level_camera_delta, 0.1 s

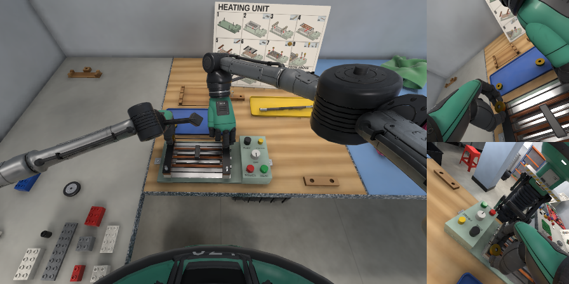R 40 495 360, 1 100 0, 12 0 -99, 23, tips 15 26 124, 24 64 125, 6 64 125, -10 40 66, -21 39 60. L -136 496 361, -1 100 -1, 12 0 -99, 18, tips 16 -31 123, 23 -64 124, 5 -63 123, -10 -40 61, -21 -40 55. Base. Head 0 52. Camera 1362, 0 82 57, 100 0 0

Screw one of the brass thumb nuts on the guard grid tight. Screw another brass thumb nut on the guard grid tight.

R500500501500554501479t503531489i498487495m499487494r500500497l501500497 L499499501500554499485t503473490i499512496m500509497r500500498l500501499 B500500500
